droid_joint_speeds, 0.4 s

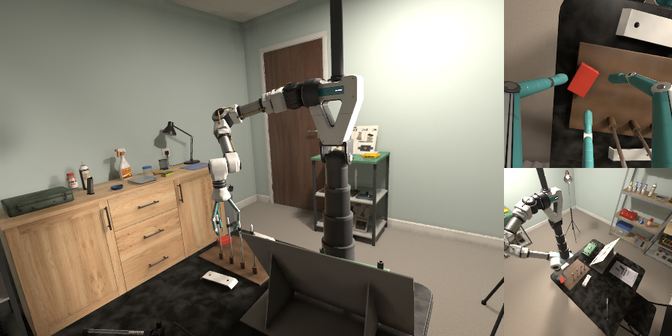R joints 67 66 -108 112 64 -59 -15, 436 -357 789, 0 0 -100, 35 94 0, 75, tips 0 -44 200, 38 22 200, -38 22 200. Torso joints 471. Camera 1170 476 1307, -74 -64 -22, -64 76 -8

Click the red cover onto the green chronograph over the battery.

[-0.12, -0.13, -0.04, -0.21, -0.05, 0.15, 0.02, 0.57, 0.000, 0.000, 0.000, 0.000, 0.000, 0.000, 0.000, 0.000, 0.000, -0.001]
